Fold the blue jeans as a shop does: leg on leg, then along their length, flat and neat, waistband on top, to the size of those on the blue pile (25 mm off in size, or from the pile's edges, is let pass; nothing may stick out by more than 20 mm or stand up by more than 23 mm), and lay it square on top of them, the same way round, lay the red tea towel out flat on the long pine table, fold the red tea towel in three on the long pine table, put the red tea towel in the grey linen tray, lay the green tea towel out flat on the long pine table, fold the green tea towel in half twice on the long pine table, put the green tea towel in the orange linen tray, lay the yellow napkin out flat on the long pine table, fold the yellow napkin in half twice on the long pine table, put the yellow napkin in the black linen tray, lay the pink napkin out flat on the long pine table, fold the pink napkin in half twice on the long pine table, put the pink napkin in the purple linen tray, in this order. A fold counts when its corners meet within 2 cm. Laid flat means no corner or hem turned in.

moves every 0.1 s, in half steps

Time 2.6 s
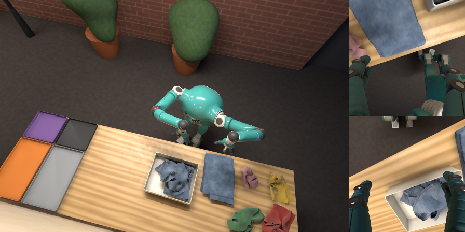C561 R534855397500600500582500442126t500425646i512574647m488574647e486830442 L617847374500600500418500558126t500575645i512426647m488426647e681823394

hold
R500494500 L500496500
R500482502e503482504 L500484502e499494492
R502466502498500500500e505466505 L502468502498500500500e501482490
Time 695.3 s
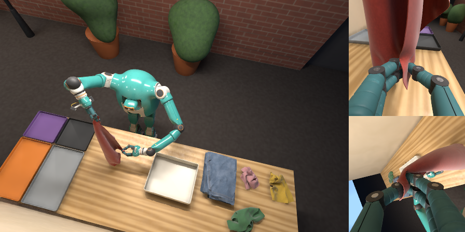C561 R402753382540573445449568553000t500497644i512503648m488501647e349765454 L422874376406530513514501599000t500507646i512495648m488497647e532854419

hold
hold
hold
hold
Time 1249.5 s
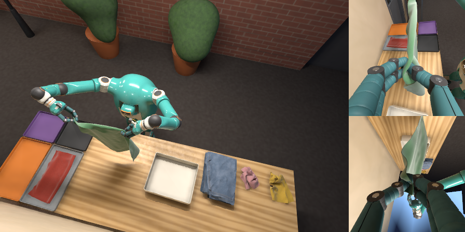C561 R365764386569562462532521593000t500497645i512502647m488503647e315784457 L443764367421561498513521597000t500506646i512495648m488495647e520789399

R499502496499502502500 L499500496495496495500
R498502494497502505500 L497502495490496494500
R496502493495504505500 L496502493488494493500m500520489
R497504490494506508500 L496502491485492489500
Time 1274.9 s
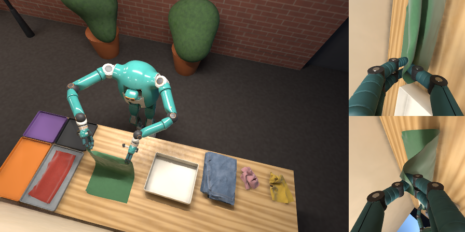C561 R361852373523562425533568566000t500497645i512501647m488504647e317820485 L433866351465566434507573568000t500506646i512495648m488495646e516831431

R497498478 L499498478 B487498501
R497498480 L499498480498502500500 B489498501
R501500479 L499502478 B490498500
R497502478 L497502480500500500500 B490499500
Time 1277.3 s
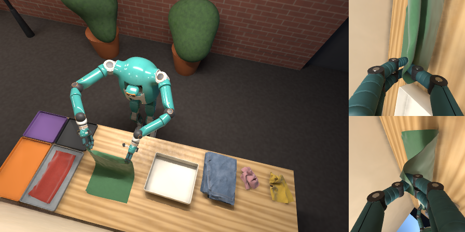C561 R362852374523562425532568566000t500497645i512501647m488504647e323821488 L433867353464565433507573568000t500506646i512495648m488495646e511830439

R505514519502500501500 L506514515502500500500
R506522525 L509522520503500497500
R510530533504500501500 L509530529503500497500
R510536539504500501500 L509536535503500497500
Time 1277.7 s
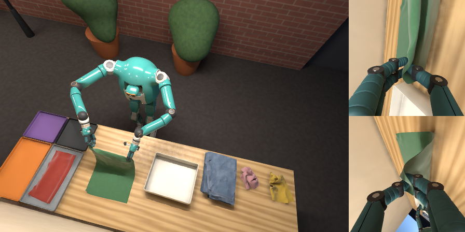C561 R363857380522564426532567567000t500497645i512501647m488504647e320822491 L435872358465567435508572569000t500506646i512495648m488495646e515832440

R512540540504500501500 L509534535504500499500
R512542538504500501500 L508534533506500499500
R509540537504500501500 L508534533505500497500
R509538537505500503500 L508534533505500497500
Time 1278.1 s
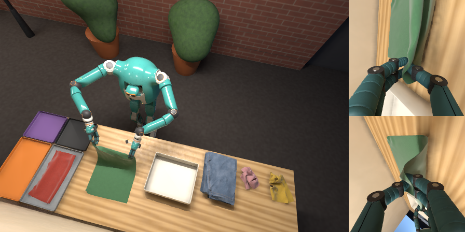C561 R365866389522566428531565569000t500497645i512501647m488504647e316825496 L437880365466570437509569572000t500506646i512495648m488495646e519835442

R508538539505500503500 L508532533503500497500
R508538541504500501500 L508530533503500497500
R509540543504500501500 L508530533503500497500
R508538541504500501500 L508528533504500499500
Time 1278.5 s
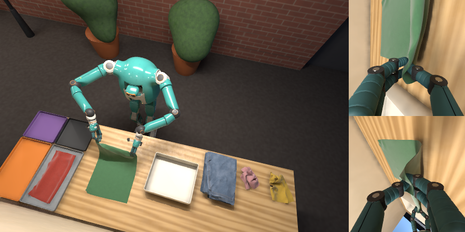C561 R367875398521568430530563571000t500497645i512501647m488504647e313828500 L438886373468572439510567574000t500506646i512495648m488495646e522838444

R510538541e488510519 L508528533504500499500
R513536542504500501500e488510519 L508528531
R511538543e490514519 L508528531504500499500
R508540541e490518519 L508528533
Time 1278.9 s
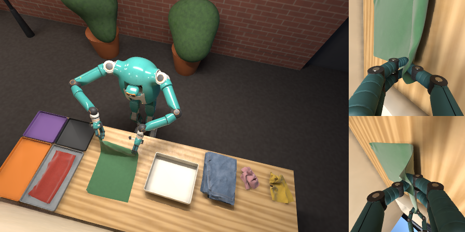C561 R369883407520570432530562572000t500497645i512501647m488504647e311831504 L440892380468574441511565575000t500506646i512495648m488495646e526841446

R508538541502500501500 L508526533501500498500
R509536543504500501500 L507526535503500497500
R509534543 L506524533
R511538543504500501500 L510530533504500499500
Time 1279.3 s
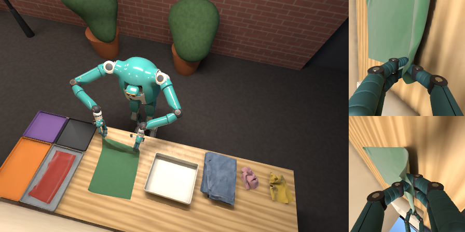C561 R371891417520571433530561574000t500497645i512501647m488504647e309835509 L441898387469575442512564576000t500506646i512495648m488495646e528843448

R510540541 L510532533503500497500
R512536538504500501500 L508530533503500497500
R509532537504500501500 L505526530
R508526531504500501500e499508511 L504520524502500500500
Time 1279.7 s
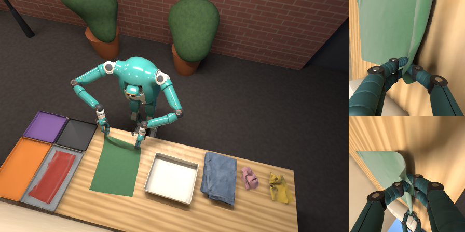C561 R373898425519574435529559575000t500497645i512501647m488504647e308840512 L443904394470577443512562578000t500506646i512495648m488495646e531847450

R505520521e500504506 L502512516502500500500
R503512514e499504504 L501508512
R504510509 L502508508502500500500
hold
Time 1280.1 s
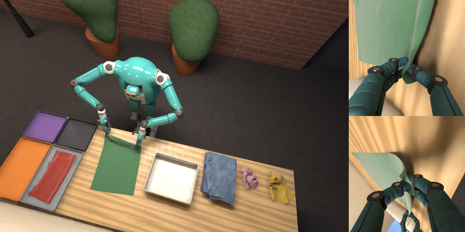C561 R374901427519574436529558576000t500497645i512501647m488504647e308841513 L444906396470578444512561578000t500506646i512495648m488495646e531848451

hold
hold
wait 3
R500502500 L500502500
hold
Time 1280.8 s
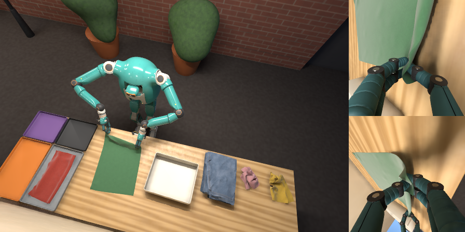C561 R374901427519574436529558576000t500497645i512501647m488504647e308841513 L444906396470577444512561578000t500506646i512495648m488495646e531848451

hold
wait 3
E500502
E500516
E500536
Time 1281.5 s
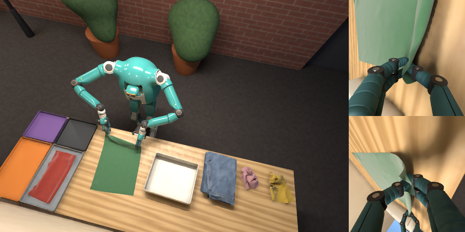C561 R374901427519574436529558576000t500497645i512501647m488504647e308841513 L444906396470578444512561578000t500506646i512495648m488495646e531848451

E500548
E500541
hold
hold
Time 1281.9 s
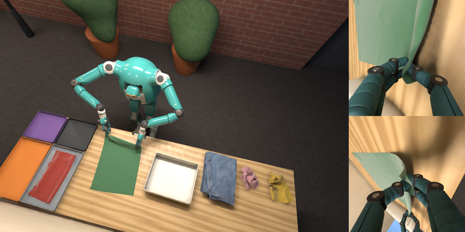C561 R374901427519574436529558576000t500497645i512501647m488504647e308841513 L444906396470578444512561578000t500506646i512495648m488495646e531848451

hold
hold
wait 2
R503502505 L505500505
R507506511502500501500 L509502512
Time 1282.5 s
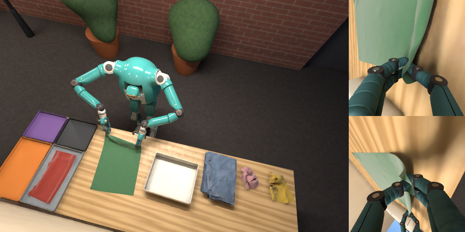C561 R375901428519574436529558576000t500497645i512501647m488504647e308841513 L444906397470577444513561578000t500506646i512495648m488495646e532848451

R510512516504500501500 L513504517
R514518521504500501500 L515506521501500498500
R514520521504500501500 L518508522
R515518521504500501500 L518510524
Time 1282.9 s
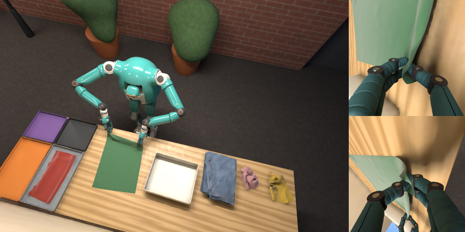C561 R377905432519576438529556578000t500497645i512501647m488504647e309844514 L447907401471578445513560579000t500506646i512495648m488495646e535848453

R515518521505500503500 L519510526502500500500
R515518521505500503500 L518510524
R514514515504500501500 L515508519
R509510510 L510506514
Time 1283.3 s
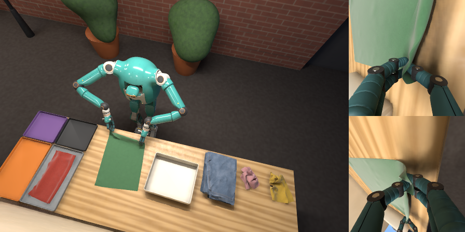C561 R380908436518578441528554580000t500497645i512501647m488504647e310847513 L451909406471579445513560579000t500506646i512495648m488495646e539848455

R503506505
hold
hold
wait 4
R500498502t500520487i500483490m500483490 L502498501t500476485i500519489m500516491
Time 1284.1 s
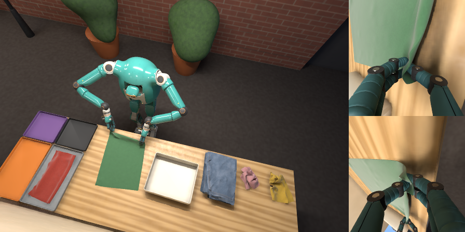C561 R381909437518579441528554580000t500497645i512501647m488504647e310847513 L451909407471579445513560579000t500506646i512495648m488495646e539848456

R499496504t500503496i500500497m500499496 L503496503t500494494i500503496m500501497
R496496507t500482500i500518500m500517499 L508496506t500515499i500484499m500484500
R492498510t500474501i500525500m500523500 L513498509t500522500i500478500m500479501
R490498517t500472502i500525501m500524501e491486513 L520500514t500525501i500476500m500477501
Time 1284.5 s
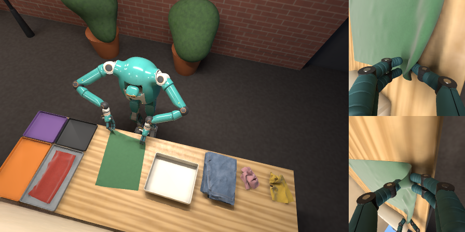C561 R380908439518579441528554580023t500479645i512518646m488520646e309847514 L453909408471579445513560579024t500521646i512480647m488480646e541848457

R485498524t500485500m500513500e486484518 L523500519t500513500i500487500m500487500
R481494530t500496500i500506500m500505500 L527496524i500496500m500495500
R477490532 L530488528
R480468526m500499500 L526466520t500499500
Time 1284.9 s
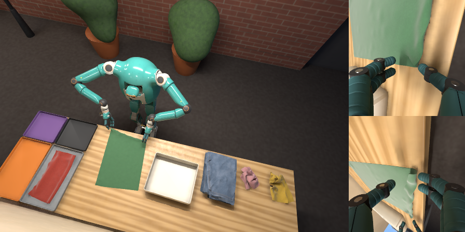C561 R375906445518579441528554580041t500470645i512528647m488529647e306843520 L459907413471579445513560579041t500530645i512472647m488472647e547845460

R486458520 L520460516
R495470512 L511472510
R499490504
hold
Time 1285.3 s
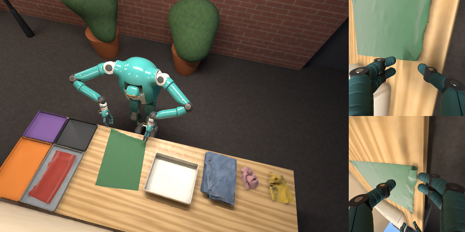C561 R374901447518579441528554580040t500471645i512528647m488528646e304838523 L461902415471579445513560579040t500529645i512472647m488472647e550841461

hold
hold
hold
R499498496501496504500 L498496499502498501500
R500494494500492506500 L495490497503494503500
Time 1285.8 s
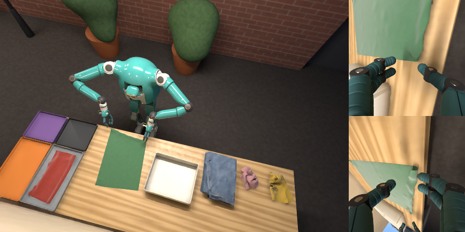C561 R374901446517579441525554580040t500471645i512528647m488528646e304838522 L461901415471579446512559580040t500529645i512472647m488472647e550841461

R503488489499488511500 L492486494505490505500
R503484487500484516500 L490484492508488508500
R503480481499478521500 L490478492509484510500
R504478476499474523500e510468467 L490474492511480512500
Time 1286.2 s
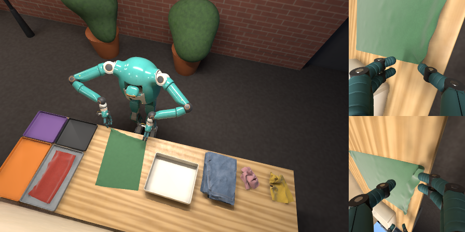C561 R375897443515581443507557582040t500471645i512528647m488528646e305834518 L459897413471580447500555584040t500529645i512472647m488472647e548840460

R504476476500472525500 L487474489512478514500
R504474476500472525500 L486476485511478512500
R504476476500474525500 L486478487511480512500
R504472474498474525500 L485472489511480512500
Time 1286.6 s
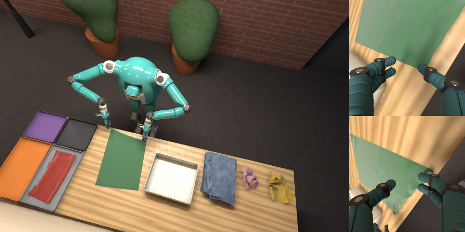C561 R376891438511583445479556580040t500471645i512528647m488528646e307828511 L456892411472582450481546587040t500529645i512472647m488472647e545840457

R504472476500474525500 L487472489512480514500
R504474476499472523500 L487474489512480514500
R504474476499472523500 L489474488509478512500
R504474476498474525500 L489474488509478512500
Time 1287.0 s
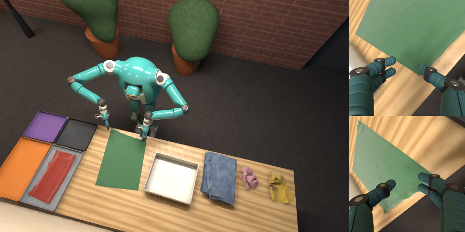C561 R376886433508584447454550573040t500471645i512528647m488528646e310823505 L453886408472583452463537585040t500529645i512472647m488472647e542839455

R506476476498474525500 L488474486511480512500
R504476476500474525500 L490476486511480512500
R503478481499476521500e515472478 L491476490509482512500
R504480484498480517500 L492480492509484510500
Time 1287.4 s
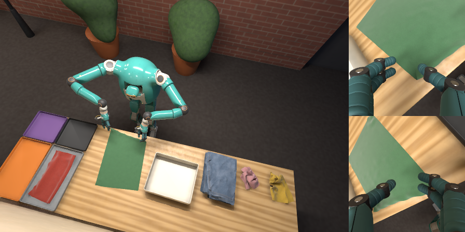C561 R377881428503584447433541562040t500471645i512528647m488528646e314817499 L451881406471584455448526581040t500529645i512472647m488472647e540838453

R504484491499486513500 L494486493506490507500
R502488493500492508500 L495490495503494503500
R501494496501496504500 L497496497502496501500
R500498498500498502500
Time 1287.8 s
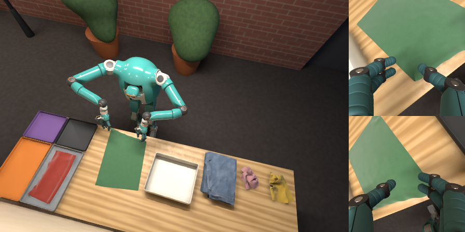C561 R378879427502585447427537558040t500471645i512528647m488528646e315815498 L450879405471585456444522580040t500529645i512472647m488472647e538838452

R500500500
hold
Rt500496500i500504500m500505500 L500500500t500505500i500496500m500496500
R505504495502498501500t500487500i500513500m500513500 L497500497502498500500t500513500i500487500m500488500
R509506487504496501500 L494502491504494499500m500488500
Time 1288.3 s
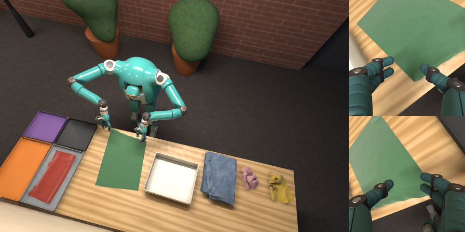C561 R379879426501585448426536557054t500464646i512535647m488535647e316815497 L450879404472585456443522579054t500536645i512465647m488465647e538838451

R511508479507494502500 L490508486508488498500t500509500
R512512472510490506500 L489512482510482500500
R514518466514488507500 L487516481514478499500
R515522461516486508500 L485522479516476496500
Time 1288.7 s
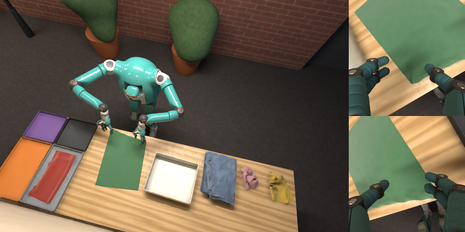C561 R381882420502590456421528554065t500458645i512541646m488540646e321816491 L448882401479589461433516572065t500542645i512460647m488460647e531839448

R516528463516484508500 L484528477516476496500
R514530466516484508500 L486532477516476498500
R514532466516486508500 L490534476518474498500
R512534466516486508500 L490536476516474496500
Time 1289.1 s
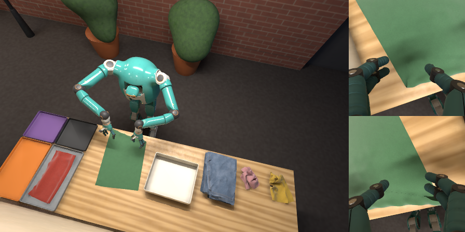C561 R385889412500595468414516548065t500458645i512541646m488540646e330818482 L445889395487594469420509560066t500542645i512460647m488460647e521842444

R510538467516486508500 L490538478516474496500
R508540467515486509500 L491540480516474498500
R507542469515484509500 L491540480516476498500
R505544470516484508500 L491542480516476498500
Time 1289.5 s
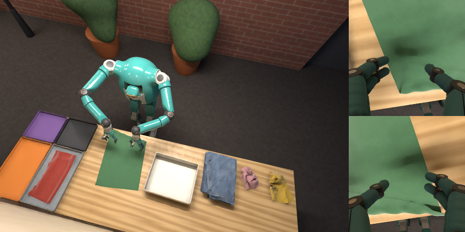C561 R386898406497598479408505538065t500458645i512541646m488540646e341823475 L443898391494598480411504545066t500542645i512460647m488460647e511845442

R505546470516484504500 L493546481516474498500
R504546474515482502500 L498550482516476498500
R501546477515484501500 L498548482514478499500
R499544480512486499500 L498542484512482499500
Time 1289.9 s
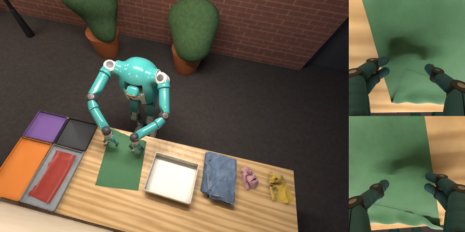C561 R387909400498600491404500527065t500458645i512541646m488540646e353831470 L442909387498600491404500528066t500542645i512460647m488460647e501847442

R499536486508490498500 L497532488508488498500
R500524490506492499500 L497522495506492499500
L498510499
L500504500500498500500
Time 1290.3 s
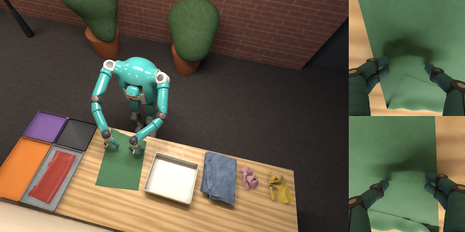C561 R387913399499600495403500523065t500458645i512541646m488540646e360835469 L442913386499600495403500523066t500542645i512460647m488460647e495848442

R500500500
hold
hold
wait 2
R500502500 L500502500
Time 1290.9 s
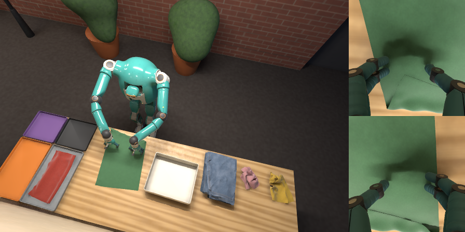C561 R387913399499600495403500523065t500458645i512541646m488540646e360835469 L442913386499600494403500523066t500542645i512460647m488460647e496849442

R500504498 L500504500
L500504500
R500504500 L500504500
L500504500
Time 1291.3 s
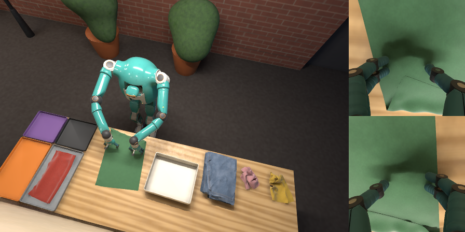C561 R387914399499600495403500523065t500458645i512541646m488540646e361836469 L442914386499600494403500523066t500542645i512460647m488460647e496849442

R500504500 L500504500
hold
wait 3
R500502500 L500502500
R500504500 L500504500
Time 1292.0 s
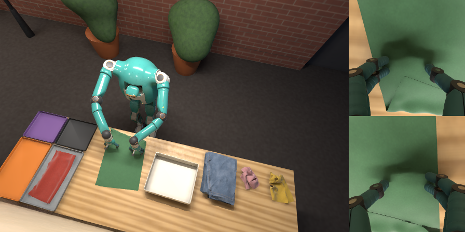C561 R387914399499600494403500523065t500458645i512541646m488540646e361836469 L442914386499600494403500523066t500542645i512460647m488460647e495849442

R500504500 L500504500
R500504500 L500504500
R500504500 L500504500
L500504500
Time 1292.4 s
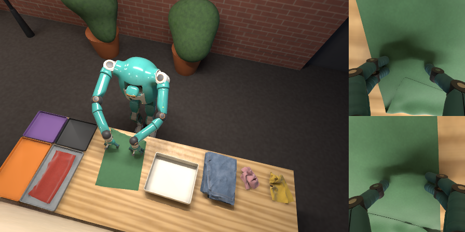C561 R387915399499600494403500523066t500458645i512541646m488541646e361836469 L442915386499600494403500523066t500542645i512460647m488460647e495849442

hold
Lm500499500
R500502500
hold
Rm500501500
R500502500 L500502500
Rm500501501
Lm500499501
R500504500 L500504500
hold
Rm500502500
hold
Lm500498501
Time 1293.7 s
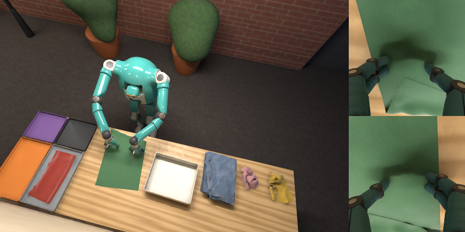C561 R387915399498600495403500523066t500458645i512541646m488541646e362837469 L442915386500600494403501523066t500542645i512460647m488459647e495849442

Rm500502501
hold
R500502502 L500504502
R499502504 L501502506
R500502510 L502502510
R502504516 L504504516m500499500
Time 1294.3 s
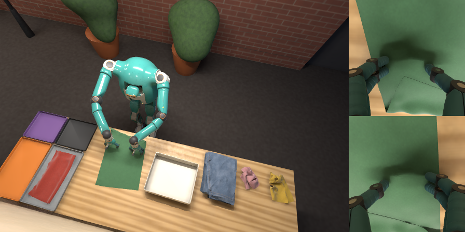C561 R387915400498600495403500523066t500458645i512541646m488541647e360836469 L442915387499600494403501523066t500542645i512460647m488458647e496850442

R503504522 L505504521
R503504528 L504504526
R503504530 L505502528
R503504530 L505504530
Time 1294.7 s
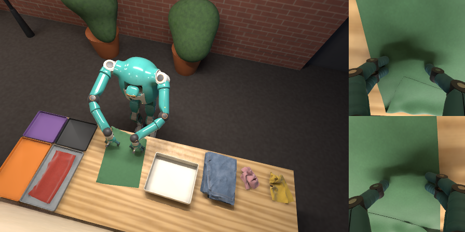C561 R388915405498600494403500523066t500458645i512541646m488542647e354835471 L443915392499600494403501523067t500542645i512460647m488458647e501851443

R506504532 L505504530m500501500
R506506532 L505504530502500501500
R505506530m500500501 L505504530
R506506532m500499500 L505504530m500501500
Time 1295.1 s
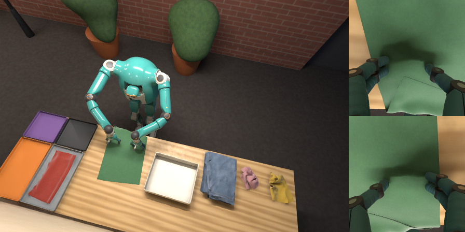C561 R389915411498600494403500523066t500458645i512541646m488542647e349834472 L444915399499600495403500523066t500542645i512460647m488458647e506852444

R504506532m500499500 L505504530
R504506532 L503504530
R504506532 L505504530
R506504532 L505504530
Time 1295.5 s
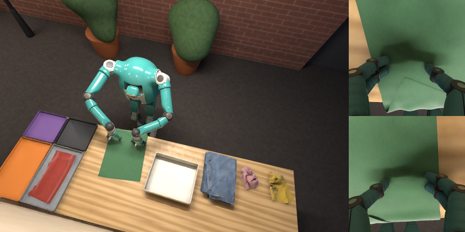C561 R390915417498600494403500522066t500458645i512541646m488541646e344833474 L445915405499600495403500523066t500542645i512460647m488459646e510854445

R506506532 L505504530
R505506530 L505504530
R504504532 L505504530
R504506532m500501500 L505504530m500500501
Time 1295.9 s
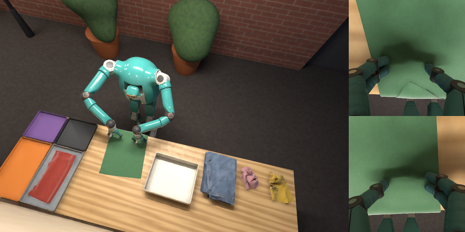C561 R390915424498600494403500523066t500458645i512541646m488541646e341832476 L446915411499600495403500523066t500542645i512460647m488459646e513855446

R506506532 L505504530
R506504532 L505504530
R504504532m500501501 L505506530
R504506532 L505504530
